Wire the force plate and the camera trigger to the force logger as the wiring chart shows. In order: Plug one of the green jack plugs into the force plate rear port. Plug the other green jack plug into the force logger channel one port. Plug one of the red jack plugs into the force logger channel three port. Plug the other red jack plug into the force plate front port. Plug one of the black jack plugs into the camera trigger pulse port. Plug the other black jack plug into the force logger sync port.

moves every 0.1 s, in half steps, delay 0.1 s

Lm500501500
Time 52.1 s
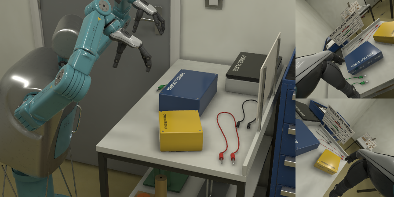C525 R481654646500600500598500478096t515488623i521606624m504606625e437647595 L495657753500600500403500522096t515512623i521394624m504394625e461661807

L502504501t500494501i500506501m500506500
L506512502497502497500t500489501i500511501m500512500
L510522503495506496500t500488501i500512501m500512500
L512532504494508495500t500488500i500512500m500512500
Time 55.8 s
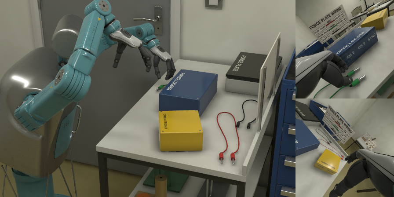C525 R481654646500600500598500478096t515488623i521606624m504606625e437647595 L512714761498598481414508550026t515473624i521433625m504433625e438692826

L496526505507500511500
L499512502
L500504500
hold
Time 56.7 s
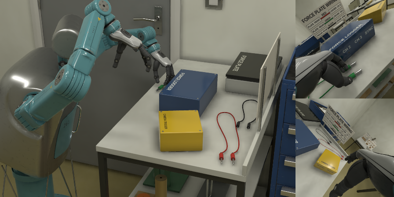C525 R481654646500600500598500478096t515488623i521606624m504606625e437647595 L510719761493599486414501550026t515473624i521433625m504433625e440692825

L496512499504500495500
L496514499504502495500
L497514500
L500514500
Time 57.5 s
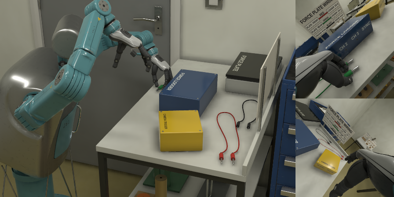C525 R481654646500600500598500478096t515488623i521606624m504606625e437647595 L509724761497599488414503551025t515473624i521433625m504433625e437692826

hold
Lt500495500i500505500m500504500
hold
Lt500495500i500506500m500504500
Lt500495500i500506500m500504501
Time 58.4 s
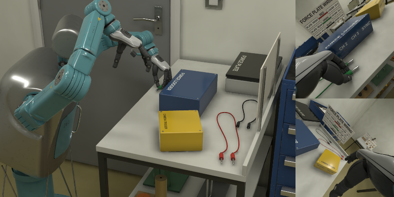C525 R481654646500600500598500478096t515488623i521606624m504606625e437647595 L509724761497599488414503551011t515467625i521441626m504441626e437692826

Lt503474488i499516492m500508495
Lt503473488i499518492m500509496
hold
hold
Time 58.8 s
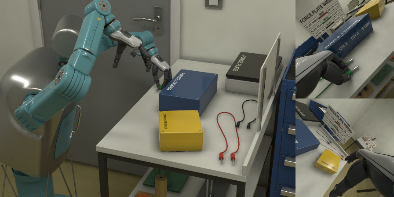C525 R481654646500600500598500478096t515488623i521606624m504606625e437647595 L509724761496599489414503551008t515464624i522442625m504441625e437692826

L500496500m501509496
L500490500
L501484498
L501480498
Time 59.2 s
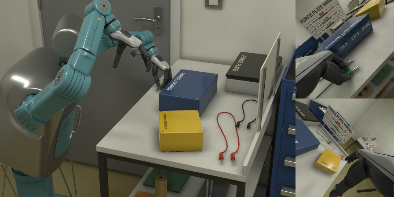C525 R481654646500600500598500478096t515488623i521606624m504606625e437647595 L509723761496599489414503551008t516464624i522442625m505441625e437692826

L500476500
L499470502
L499460502500498500500
L500450503500494500500
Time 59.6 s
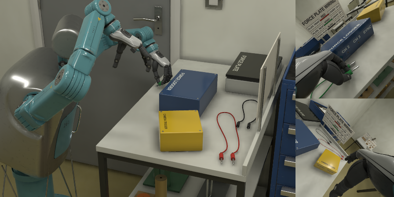C525 R481654646500600500598500478096t515488623i521606624m504606625e437647595 L509718761496599489414503551008t516464624i522442625m505441625e439692826

L506450512500486500500
L511454522499478502500
L513466526499472502500
L514476527500468500500
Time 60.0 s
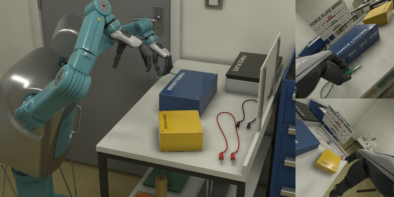C525 R481654646500600500598500478096t515488623i521606624m504606625e437647595 L510708764497599488410503543008t516464624i522442625m505441625e441690825

L516484528500466500500
L516488528498468499500
L516492528499468502500
L513496529499468502500
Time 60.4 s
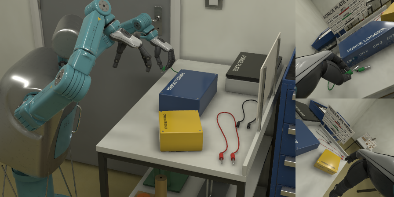C525 R481654646500600500598500478096t515488623i521606624m504606625e437647595 L513704769500599486402503521008t516464624i522442625m505441625e441690825

L514496527500468500500
L514496530500466500500
L516496528499466502500
L515498525499468502500
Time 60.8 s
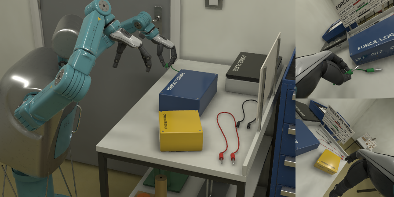C525 R481654646500600500598500478096t515488623i521606624m504606625e437647595 L517703776503599486400502494008t516464624i522442625m505441625e442690824

L517498524500468500500
L518498525500468500500t504474489m500510496
L519500524500468500500
L520502519500468500500
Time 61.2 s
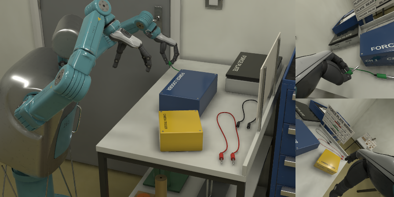C525 R481654646500600500598500478096t515488623i521606624m504606625e437647595 L520703781505599486404501474008t516464624i522442625m505441625e445689824

Re500502500 L523502516500468500500e523488490
L526502516500468500500
L527504514500468500500
L530512511499468502500
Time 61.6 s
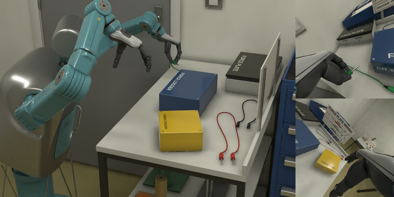C525 R481654646500600500598500478096t515488623i521606624m504606625e438647595 L525703785508599487412501452008t516464624i522442625m505441625e449687822

L534512509500466500500
L536514506500466500500
L539516503500468500500
L543518501502468501500
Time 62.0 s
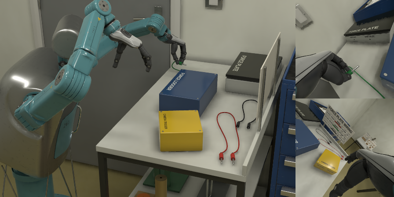C525 R481654646500600500598500478096t515488623i521606624m504606625e437647595 L532705787511599488426500432008t516464624i522442625m505441625e456686818

L547518497503468500500
L546518494501468498500
L548520492501468498500
L546520494500468500500
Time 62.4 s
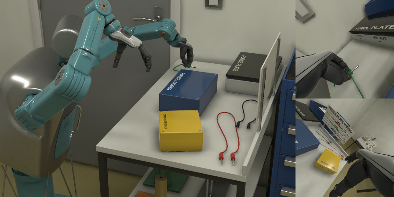C525 R481654646500600500598500478096t515488623i521606624m504606625e437647595 L541709786512599492444500417008t516464624i522442625m505441625e466685812

L541516494500474500500
L528510497501482498500e523490475
L514506499501490498500e510492488
hold
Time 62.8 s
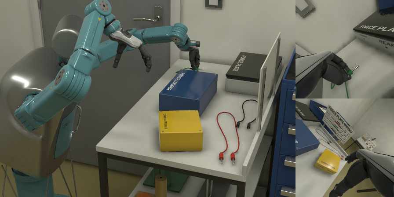C525 R481654646500600500598500478096t515488623i521606624m504606625e437647595 L550713785514599494461500408008t516464624i522442625m505441625e474684804

hold
hold
L500498500
L504500498
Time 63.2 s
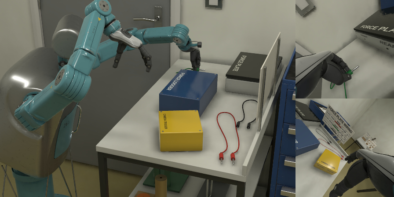C525 R481654646500600500598500478096t515488623i521606624m504606625e437647595 L550713785514599495462500407008t516464624i522442625m505441625e474683804

L512502494
L522506492
L532510490500502500500
L536512488
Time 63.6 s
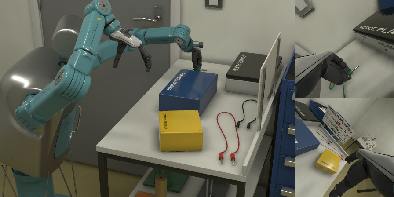C525 R481654646500600500598500478096t515488623i521606624m504606625e437647595 L553713785514599495462500407008t516464624i522442625m505441625e476683802

L535512485
L535512485
L535510485500500500500
L537510486
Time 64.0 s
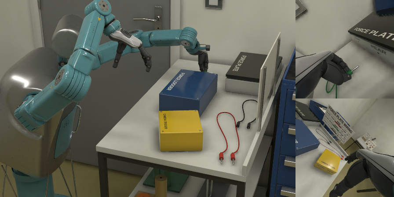C525 R481654646500600500598500478096t515488623i521606624m504606625e437647595 L560716782514599494461500408008t516464624i522442625m505441625e481684796

L538510485500502500500
L537508486
L537504486
L534502487
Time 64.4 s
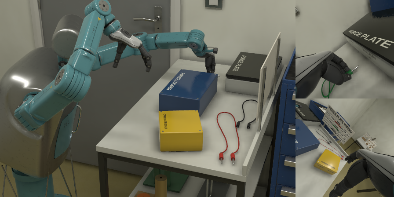C525 R481654646500600500598500478096t515488623i521606624m504606625e437647595 L568718779513599494461500408008t516464624i522442625m505441625e486684788

L527500489
L516500493t504474489m500510495
hold
hold
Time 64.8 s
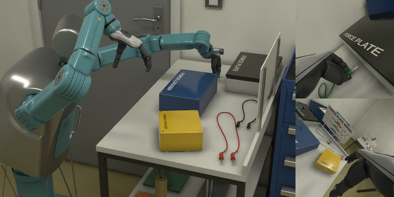C525 R481654646500600500598500478096t515488623i521606624m504606625e437647595 L574718776513599494461500408008t516464624i522442625m505441625e489684781

hold
hold
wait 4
L504498498
L511498496
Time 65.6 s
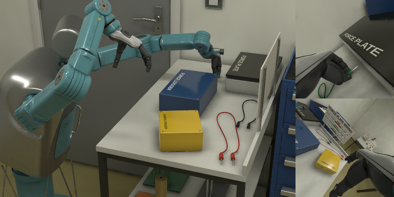C525 R481654646500600500598500478096t515488623i521606624m504606625e437647595 L574718776513599494461500408008t517464624i522442625m505441625e489684781

L512498494
L509498495
L508500496
L508500496
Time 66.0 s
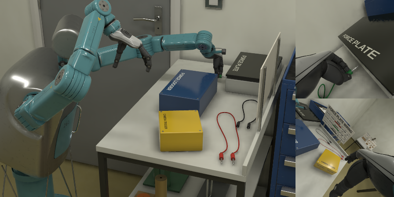C525 R481654646500600500598500478096t515488623i521606624m504606625e437647595 L576718776513599494461500408008t517464624i522442625m505441625e490683778

L508500496
L507500498
L505500497
L504500498
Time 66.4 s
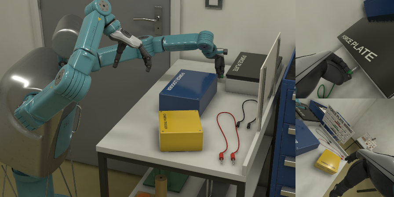C525 R481654646500600500598500478096t515488623i521606624m504606625e437647595 L577718775513599494461500408008t517464624i522442625m505441625e491683775

L504500498
L506498499
L507498498
L505498497
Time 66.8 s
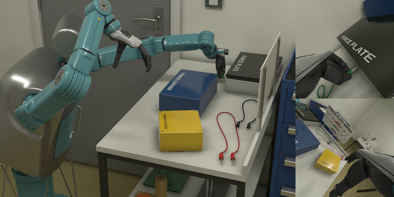C525 R481654646500600500598500478096t515488623i521606624m504606625e437647595 L578718775513599494461500408008t516464624i522442625m505441625e492683774

L505500497
L505500497
hold
hold
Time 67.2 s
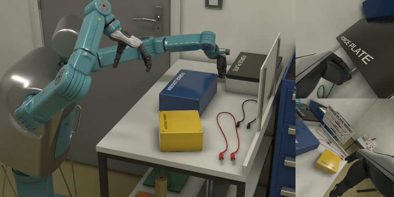C525 R481654646500600500598500478096t515488623i521606624m504606625e437647595 L579718774513599494461500408008t517464624i522442625m505442625e492683771

hold
L503500500
L506500499
L508500496
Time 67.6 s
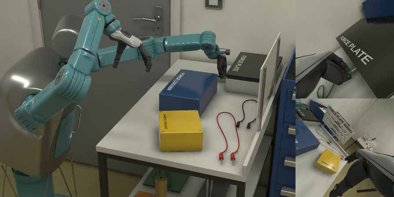C525 R481654646500600500598500478096t515488623i521606624m504606625e437647595 L580718774513599494461500408008t517464624i522442625m505442625e493683770

L509500495
L509500495
L509500495
L509500495
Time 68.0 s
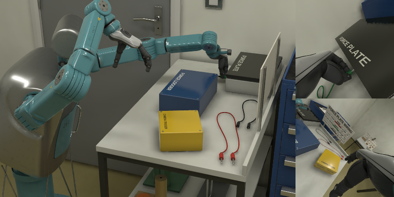C525 R481654646500600500598500478096t515488623i521606624m504606625e437647595 L581718773513599494461500408007t516464624i522443625m505442625e493683767

L509500495
L512500494
L512500494
L509502492
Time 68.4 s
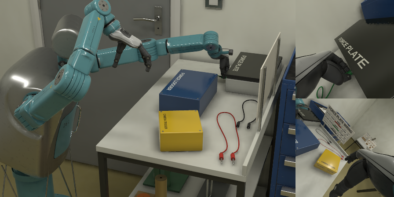C525 R481654646500600500598500478096t515488623i521606624m504606625e437647595 L583718773513599494461500408007t514464624i522444625m505442625e494682759

L509502492e502496450
Le501496454
Lt508472488i498514494
hold
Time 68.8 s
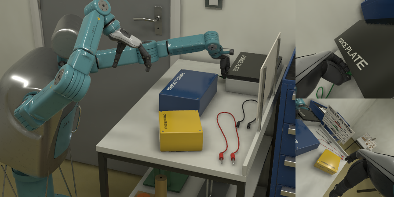C525 R481654646500600500598500478096t515488623i521606624m504606625e437647595 L583717773513599495461500408007t513465624i522444624m505442624e494681753

hold
hold
L506502492505502497500e502506532
L503504493511502496500e499510561
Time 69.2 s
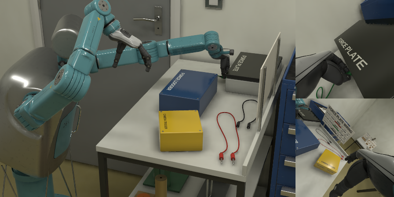C525 R481654646500600500598500478096t515488623i521606624m504606625e437647595 L583717773513599495461501408006t513464624i520444624m505442624e495681752

L498508493515500494500t508476490i500513496m500509496e499512558
L498512496515500494500t502485493i500510496m499505498e498514540
L499512494515500494500t501490496i500507497m499504498e498512524
L501514496514500496500t500495498i500504498m500502499
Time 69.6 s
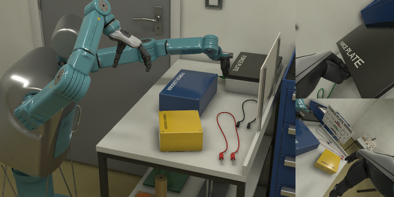C525 R481654646500600500598500478096t515488623i521606624m504606625e437647595 L584716772519598506461513409000t516458622i520447624m504443624e494683763

L503512497t500501500i501500500m500501500
Li500501500
L506510499
L504510498
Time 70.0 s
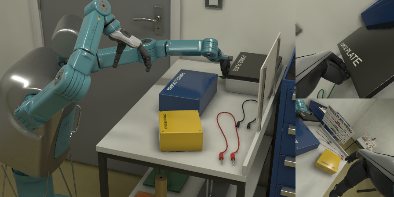C525 R481654646500600500598500478096t515488623i521606624m504606625e437647595 L584717772520597510462518409000t515459622i521447624m504443624e494683763

L504510498
Lt501499500
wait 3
L503506500
L503504500t500501500i500501500m500501500
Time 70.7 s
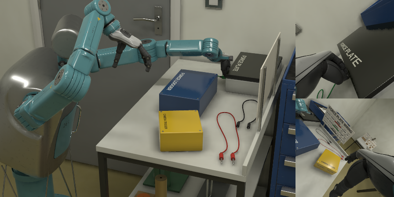C525 R481654646500600500598500478096t515488623i521606624m504606625e437647595 L584717771520597510462518409000t515459622i521447624m504443624e494683762

Li500499500m500499500
Lt500502500i500498500m500498500
L500504500t500503500i500496500m500497500
L497504500497500497500t500504500i500496500m500496500
L495504503497500495500t501510501i500489501m500493500
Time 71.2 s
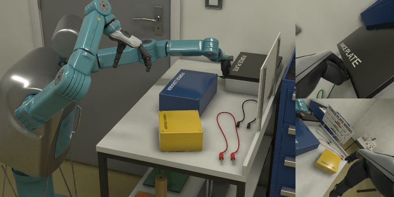C525 R481654646500600500598500478096t515488623i521606624m504606625e437647595 L584717771520597510461517409003t514461622i521445624m504442624e494683762

L495504506495500493500t501510502i500487502m500494501
L493502505495500493500i500491501m500496501
L493502502494500492500i500498500
L493504502494500492500m500499500
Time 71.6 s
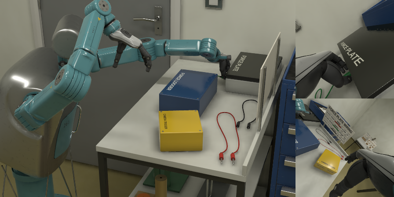C525 R481654646500600500598500478096t515488623i521606624m504606625e437647595 L583717772524597507462516409023t515471624i521433625m504435625e493684769

L493506505494500495500
L496506505495500496500
L499508502
hold
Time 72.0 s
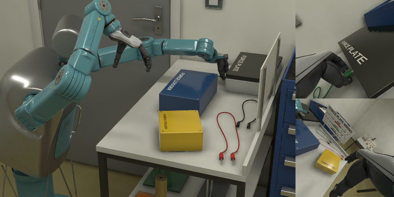C525 R481654646500600500598500478096t515488623i521606624m504606625e437647595 L582718773528596503463514408024t515472624i521433625m504434625e491685775

hold
hold
Lt500497500i501502500m500503500
L500502500t500495500i501504500m500505500
Lm500505500
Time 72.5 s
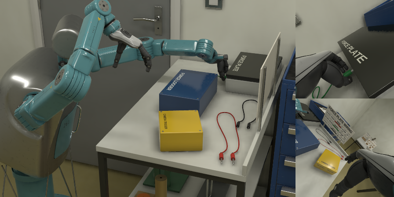C525 R481654646500600500598500478096t515488623i521606624m504606625e437647595 L582719773529596503463514408023t515472624i521434625m504434625e491685776

Lt500496500i500504500m500505500
Lt500496500i500504500m500505500
Lt500496500i500504500m500501500
Lt500501500i500504500
